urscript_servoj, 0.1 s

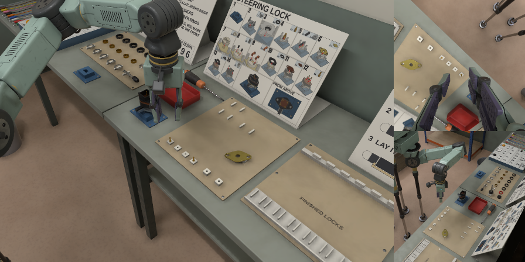R joints -31 105 70 114 68 102 55, 582 -202 155, 0 0 -100, -59 81 0, 38. Torso joints 600. Base. Camera 154 -678 682, 55 49 -68, 66 -75 0
servoj([-0.5334, 1.8260, 1.2213, 1.9910, 1.1848, 1.7716, 0.9680])
rq_move(175)
set_torso([0.600])
set_base([0.000, 0.000, 0.0000])

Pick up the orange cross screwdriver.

servoj([-0.5991, 1.8189, 1.2767, 1.9191, 1.2307, 1.7532, 1.0093])
